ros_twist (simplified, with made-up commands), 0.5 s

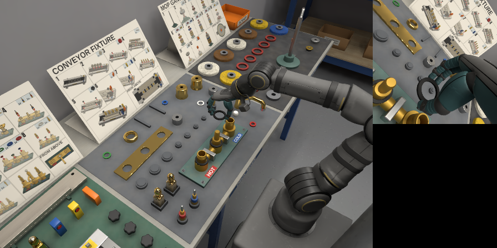R 393 -66 129, 0 0 -100, 100 8 0, 38, tips 13 13 105, 21 63 105, 6 64 105. Base. Camera 85 541 779, 41 -56 -72, -81 -59 -1

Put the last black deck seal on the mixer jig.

twist: {linear: {x: -0.027, y: -0.044, z: -0.037}, angular: {x: 0.01, y: 0.00, z: -0.05}}
gripper: {position: 0.023}
thumb: {thumb_x: 0.000, thumb_y: 0.000, thumb_z: 0.000}
index: {index_x: 0.000, index_y: 0.000, index_z: 0.000}
middle: {middle_x: 0.000, middle_y: 0.000, middle_z: 0.000}
cmd_vel: {linear: {x: 0.000, y: 0.000}, angular: {z: 0.000}}
